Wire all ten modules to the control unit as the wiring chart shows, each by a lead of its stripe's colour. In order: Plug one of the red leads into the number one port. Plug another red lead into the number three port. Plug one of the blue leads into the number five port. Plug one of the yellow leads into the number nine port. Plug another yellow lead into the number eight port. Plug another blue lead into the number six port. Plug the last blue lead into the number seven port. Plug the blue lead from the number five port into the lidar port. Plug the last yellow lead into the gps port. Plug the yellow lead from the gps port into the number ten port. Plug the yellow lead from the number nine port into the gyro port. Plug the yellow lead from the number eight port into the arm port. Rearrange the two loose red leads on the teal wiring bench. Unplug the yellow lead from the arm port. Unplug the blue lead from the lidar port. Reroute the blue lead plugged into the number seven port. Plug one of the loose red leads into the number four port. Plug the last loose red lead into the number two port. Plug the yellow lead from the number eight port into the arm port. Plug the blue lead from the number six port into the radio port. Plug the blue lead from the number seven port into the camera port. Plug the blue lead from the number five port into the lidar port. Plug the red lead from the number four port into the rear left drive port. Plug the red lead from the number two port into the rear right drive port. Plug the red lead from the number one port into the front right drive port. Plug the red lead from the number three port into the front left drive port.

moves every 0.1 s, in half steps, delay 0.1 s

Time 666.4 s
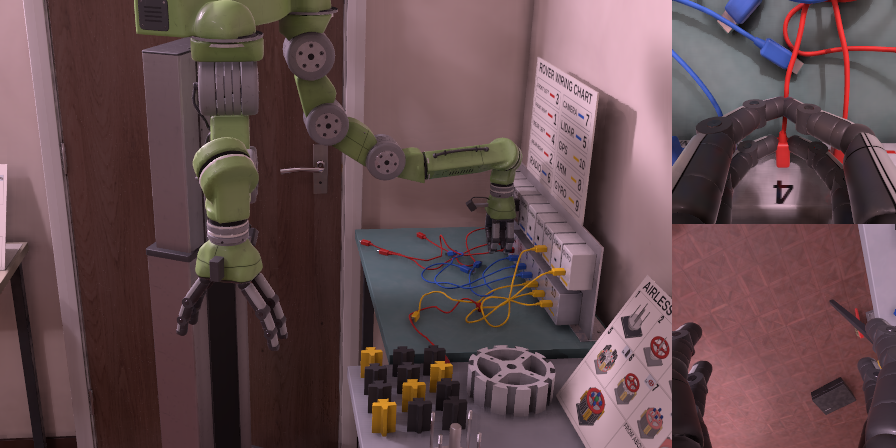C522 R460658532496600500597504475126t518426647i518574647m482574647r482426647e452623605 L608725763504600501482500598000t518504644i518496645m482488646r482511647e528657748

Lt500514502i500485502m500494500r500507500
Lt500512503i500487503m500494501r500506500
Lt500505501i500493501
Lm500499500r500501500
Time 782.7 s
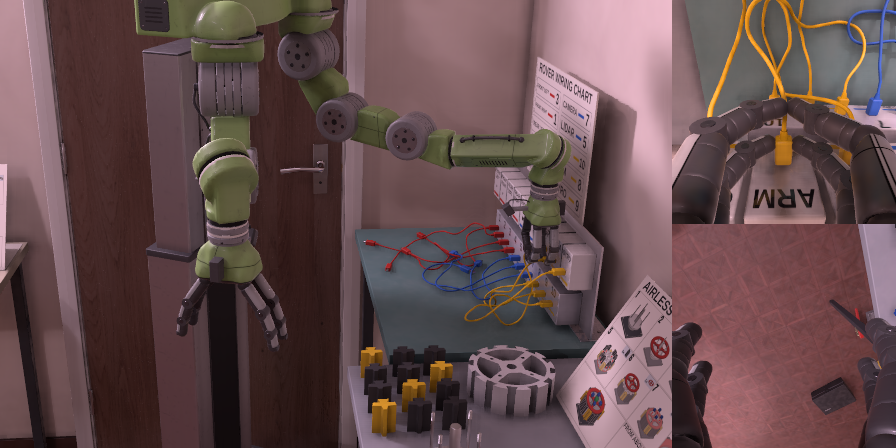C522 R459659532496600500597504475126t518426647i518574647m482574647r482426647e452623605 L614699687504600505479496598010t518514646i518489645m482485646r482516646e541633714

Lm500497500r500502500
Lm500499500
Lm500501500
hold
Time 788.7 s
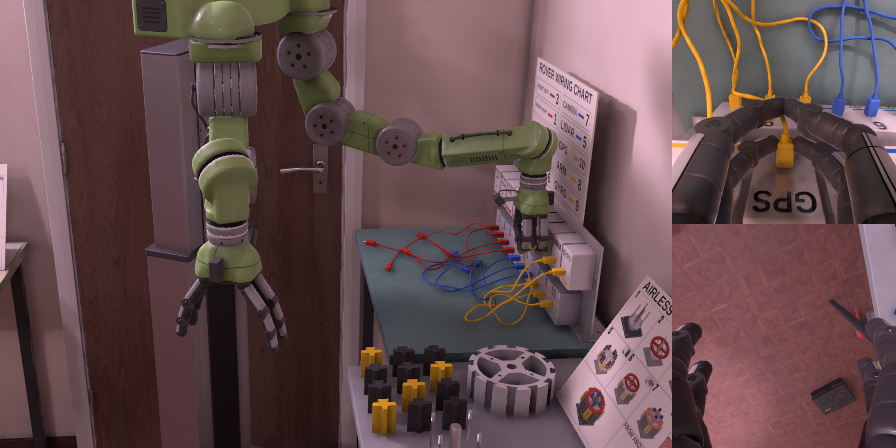C522 R459659532496600500597504475126t518426647i518574647m482574647r482426647e452623605 L613699703505600500481501598000t518505645i518496645m482489646r482514646e537640724

hold
L494500504
hold
hold
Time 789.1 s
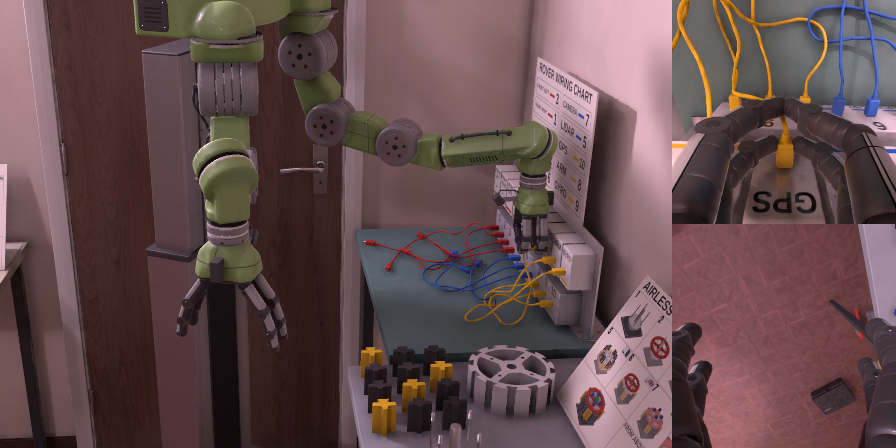C522 R460659532496600500597504475126t518426647i518574647m482574647r482426647e452623605 L613699703506600500481501598000t518505645i518496645m482489646r482514646e536640724

L498500502t500475483m500539473
L500498504t500483489i500528481m500530482r500469483
L500498504t500500498i500505495m500510495r500488495
Lt500512502i500488501m500494501r500502501
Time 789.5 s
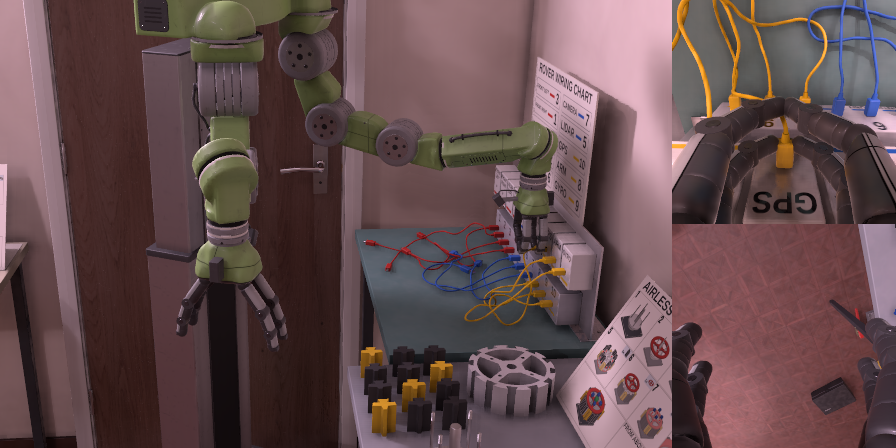C522 R459659532496600500597504475126t518426647i518574647m482574647r482426647e452623605 L613699703506600501481500598000t518505645i518496645m482489646r482514646e536640724

L496498502t500512502i500486502m500492501r500504501
L494496502m500493501r500505501
L496494502i500493501
L498490502m500499500r500502500
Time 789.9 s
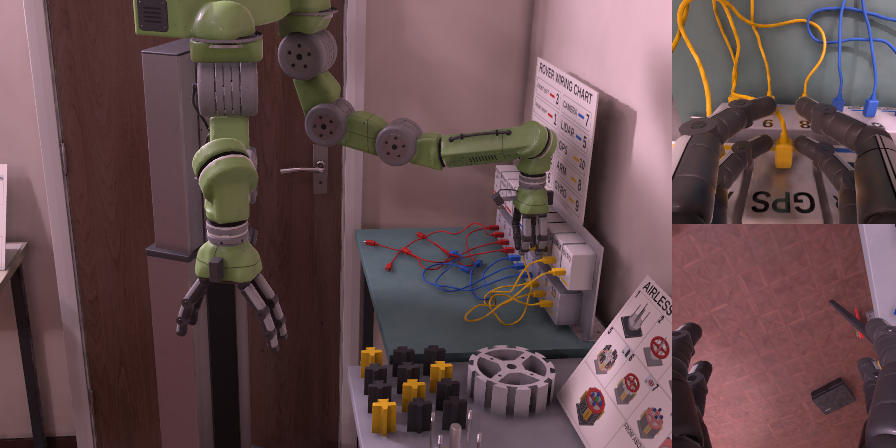C522 R460658532496600500597504475126t518426647i518574647m482574647r482426647e452623605 L612699703505600501481500598018t518518647i518483647m482481647r482518647e536640724

L498482502
L492478506r500499500
L474472514500498500500e484504506
L458468523498492502500m500501500e470508513
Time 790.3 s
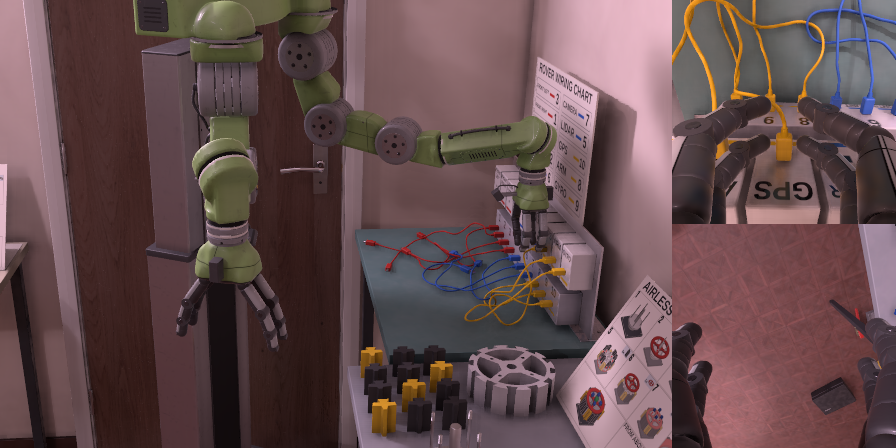C522 R459659532496600500597504475126t518426647i518574647m482574647r482426647e452623605 L611695704506600501481501598020t518518647i518482646m482481647r482519647e534640725

L455478535496482504500
L461494547496470504500
L469508553496464506500
L477510550494464506500
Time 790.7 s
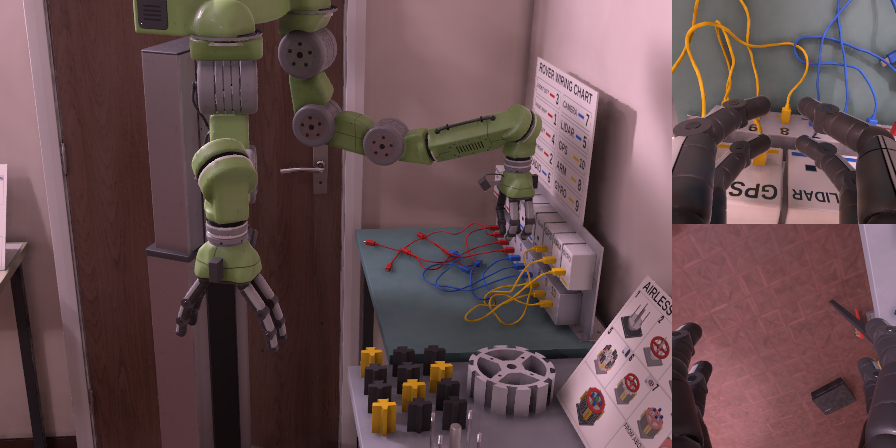C522 R459659532496600500597504475126t518426647i518574647m482574647r482426647e452623605 L602692711504600499465502594020t518518647i518482646m482481647r482518647e527641730

L479512550494464506500
L477512548496462504500
L475512548496464504500
L475512548494464504500
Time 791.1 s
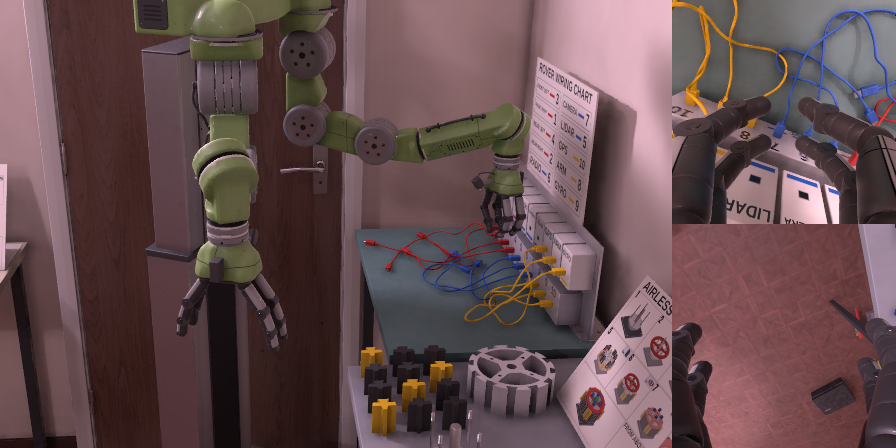C522 R460659532496600500597504475126t518426647i518574647m482574647r482426647e452623605 L596695721502600496441504581020t518518647i518482646m482482647r482518647e521643735

L477512548494464502500
L479512548494464502500
L479512550494464502500
L477514548494464502500
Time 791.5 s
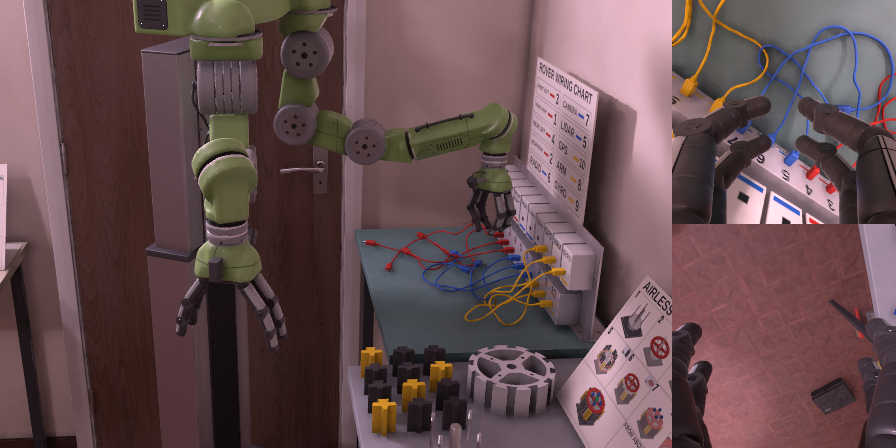C522 R459658532496600500597504475126t518426647i518574647m482574647r482426647e452623605 L591697729502600492424506565020t518518647i518482646m482482647r482518647e517644739

L477512548494464500500
L477512548494464500500
L477512548494464500500
L475512548494464500500
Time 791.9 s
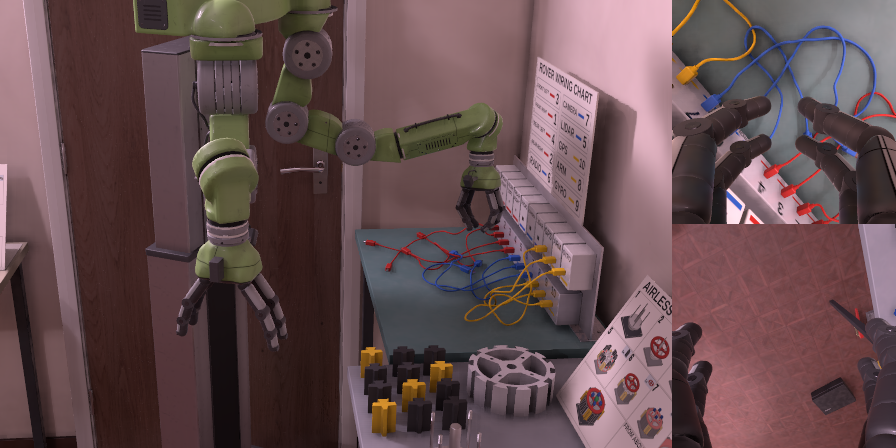C522 R460658532496600500597504475126t518426647i518574647m482574647r482426647e452623605 L585700738504599488410509542020t518518647i518482646m482482647r482518647e510646743

L477512548494464498500
L477512546494464498500
L479512546494464498500e470516507
L481516544494464498500
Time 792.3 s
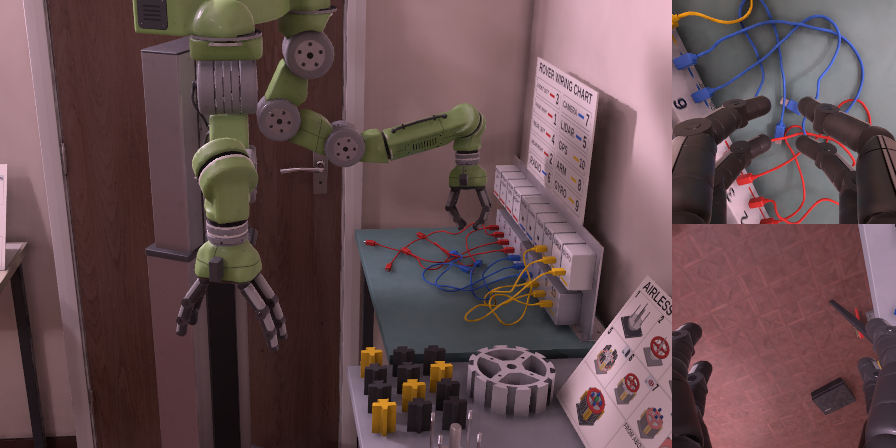C522 R459658532496600500597504475126t518426647i518574647m482574647r482426647e452623605 L579703748509598485401511512020t518518647i518482646m482482647r482518647e501649745

L483520542492464496500
L487518542492464496500
L491522540492466494500
L495528536492466494500
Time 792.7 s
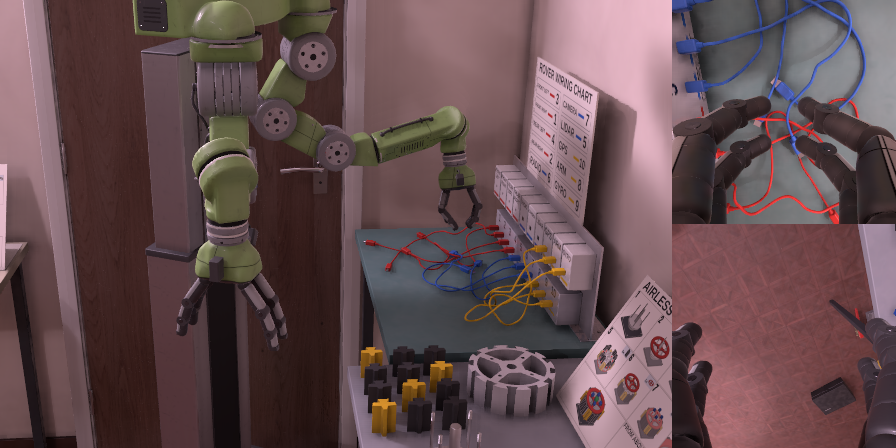C522 R459658532496600500597504475126t518426647i518574647m482574647r482426647e452623605 L576707755516597482402513485020t518518647i518482646m482482647r482518647e496651746

L497530534492464492500
L499530534492464492500
L497536532494466492500
L499540530494470492500
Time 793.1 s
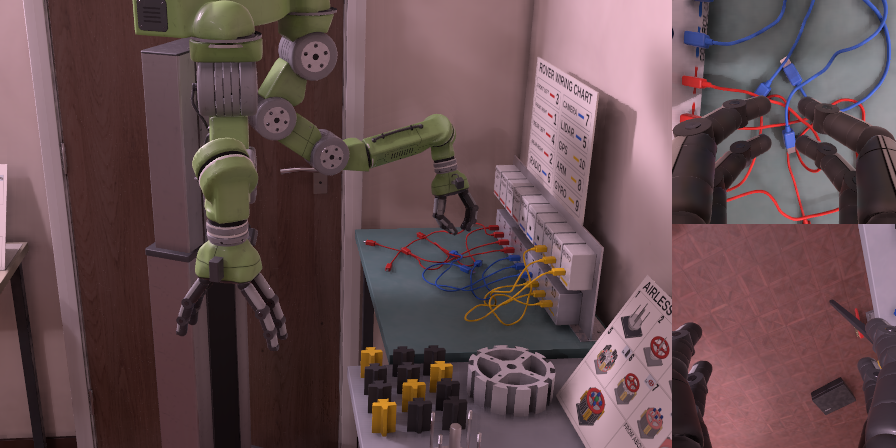C522 R459658532496600500597504475126t518426647i518574647m482574647r482426647e452623605 L577714761526595481410516460020t518518647i518482646m482482647r482518647e492654746

L498540520496480494500
L498536512498490496500
L498528504500496498500
L498522502
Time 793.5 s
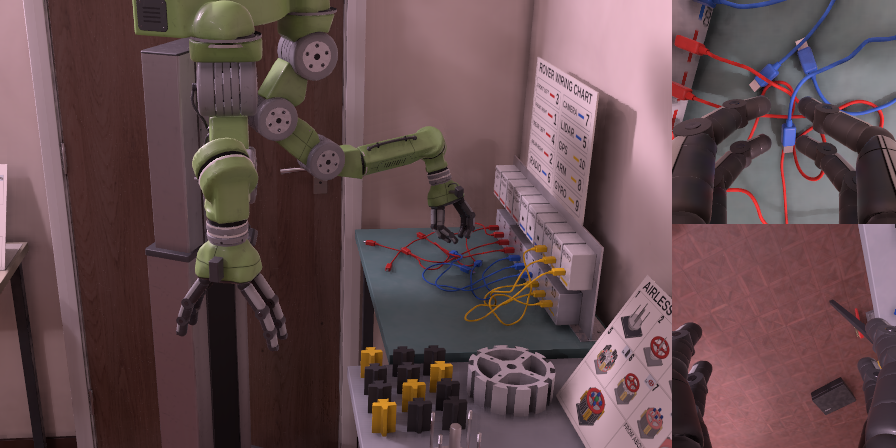C522 R459658532496600500597504475126t518426647i518574647m482574647r482426647e452623605 L577722764531593482416518448020t518518647i518482646m482482647r482518647e490657745

L498516502
L500512502
L498508502
L498504502
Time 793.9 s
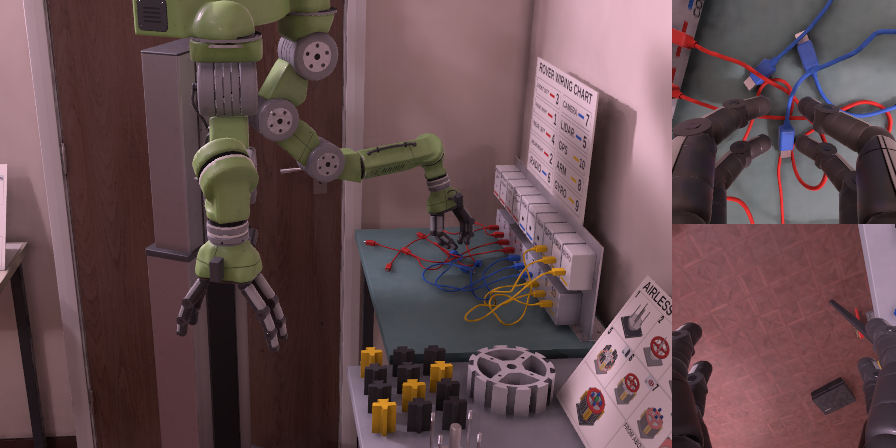C522 R459658532496600500597504475126t518426647i518574647m482574647r482426647e452623605 L577726764531593483417518448020t518518647i518482646m482482647r482518647e490658745

hold
hold
L498500502500500498500
L498502500502500496500
L498506500502500494500
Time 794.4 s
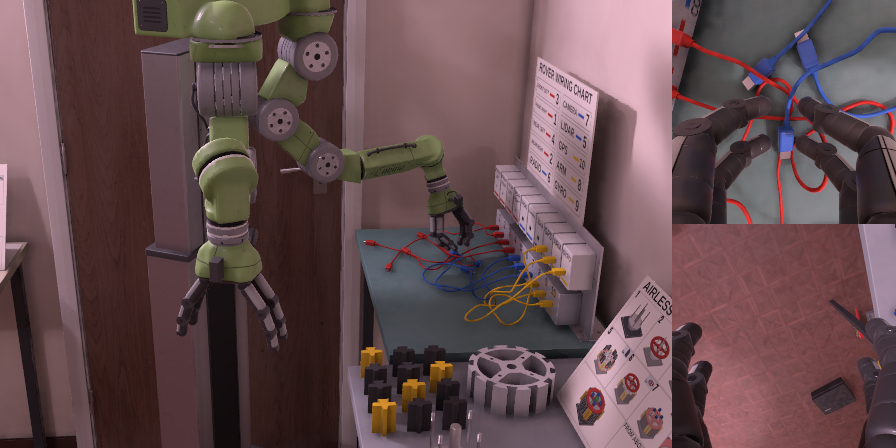C522 R460658532496600500597504475126t518426647i518574647m482574647r482426647e452623605 L577726764532593483417519448020t518518647i518482646m482482647r482518647e489658745

L500508500504500490500
L500510500504500488500
L500514498504500488500
L500514500504500492500
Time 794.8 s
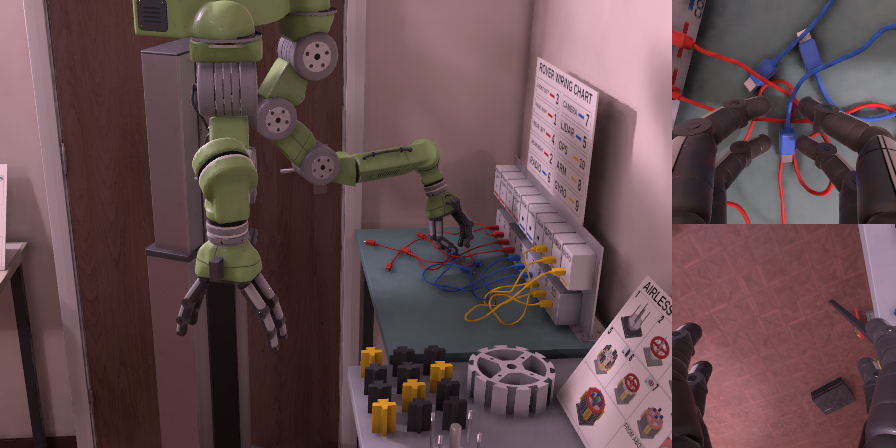C522 R459658532496600500597504475126t518426647i518574647m482574647r482426647e452623605 L578728764538591485418526449020t518518647i518482646m482482647r482518647e485660743

L500514500502500496500
L498512502
L498510502
L498506502
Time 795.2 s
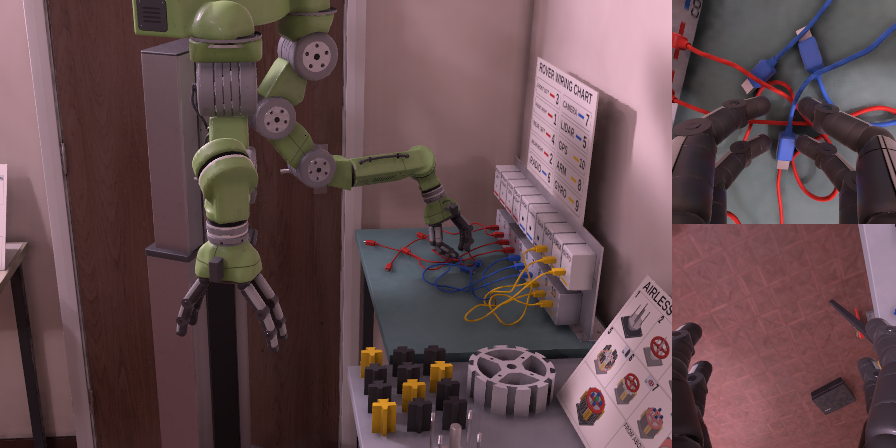C522 R459659532496600500597504475126t518426647i518574647m482574647r482426647e452623605 L578731763541590487419529449020t518518647i518482646m482482647r482518647e485660743

L500504502
hold
hold
hold
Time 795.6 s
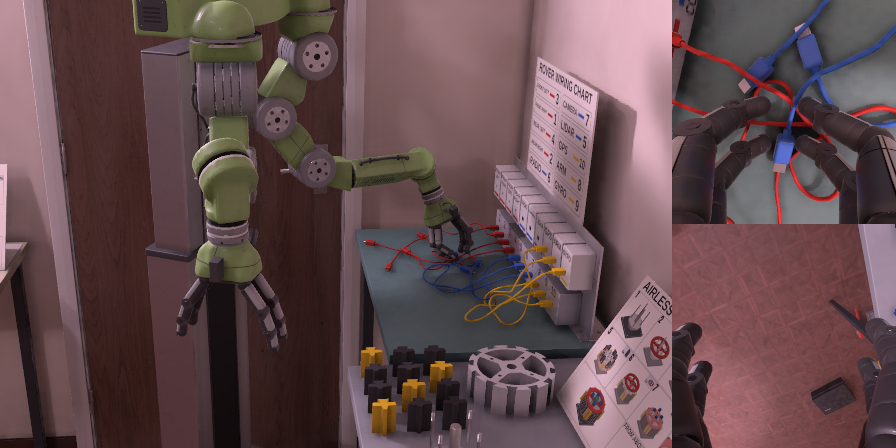C522 R459658532496600500597504475126t518426647i518574647m482574647r482426647e452623605 L578732764541590487419529449020t518518647i518482646m482482647r482518647e485661743

L498500502500506498500t500494500i500505500m500506500r500495500
L496500502500510498500
Lt500494500m500506500r500495500
Lt500496500i500505500m500501500r500499500
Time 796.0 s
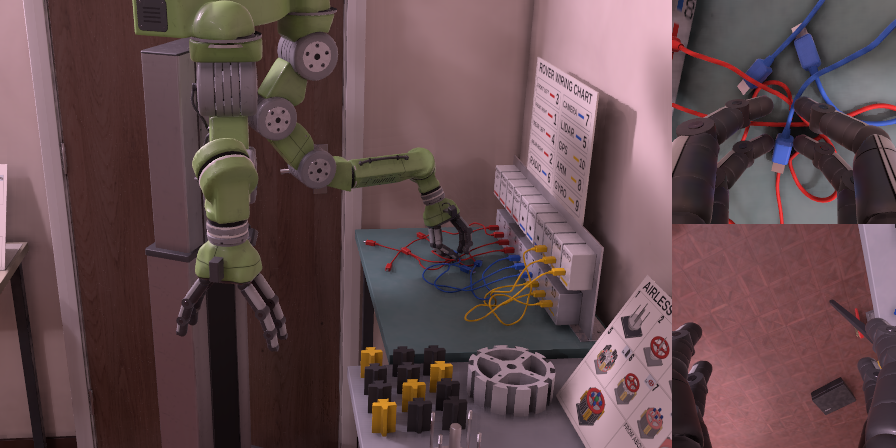C522 R459658532496600500597504475126t518426647i518574647m482574647r482426647e452623605 L578732764541590485417530453012t518513647i518485646m482485647r482516647e485661743

Lt500496498i500505498m500507497r500493497
Lt500489495i500516493m500519492r500481492
Lt500483491i500523488m500528486r500472486
Lt500484492i500522488m500530485r500470485
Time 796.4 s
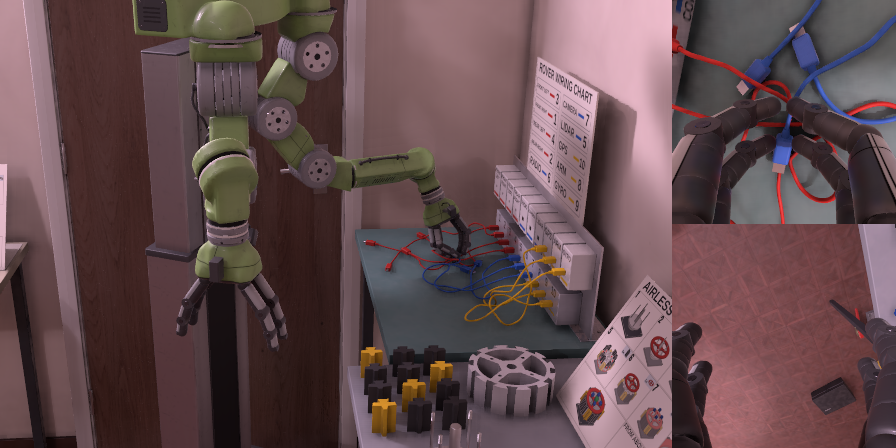C522 R459658532496600500597504475126t518426647i518574647m482574647r482426647e452623605 L578732764541590485417530453000t518506644i518494644m482487647r482514647e485661743

Lt500487493i500519490m500529485r500471485
Lt500488494i500517491m500527487r500473487
L498496504500502502500t500489495i500515492m500525488r500475488
L498490504t500490495i500514493m500524489r500476489
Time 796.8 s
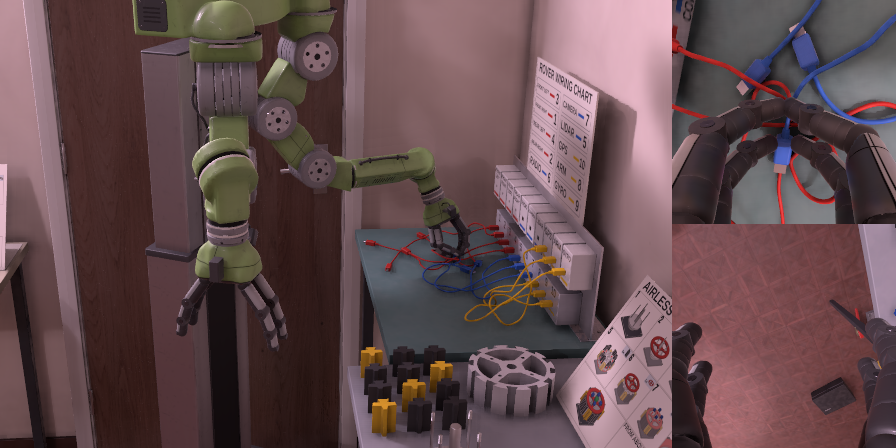C522 R459658532496600500597504475126t518426647i518574647m482574647r482426647e452623605 L578732764541590485417529453000t518505644i518495643m482488646r482514646e485661743

L500482502500502504500t500491495m500523489r500477489
L500478502502502506500t500505502i500495503m500502500r500496500
L500476502502500506500m500503500
L498478502502500506500r500495500
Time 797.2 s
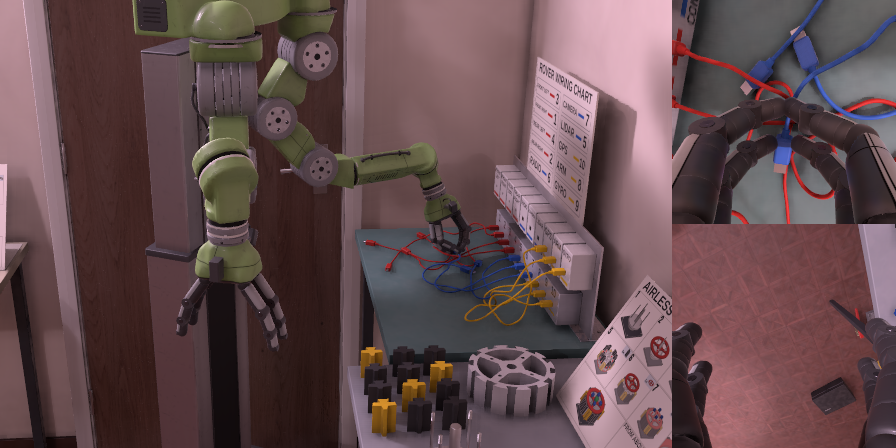C522 R459658532496600500597504475126t518426647i518574647m482574647r482426647e452623605 L578728764537592485415527454000t518507645i518493645m482487647r482515647e487659744

L498486502m500505499r500493499
L500494502m500506498r500492498
Lm500507498r500492497
Lm500508497r500491496
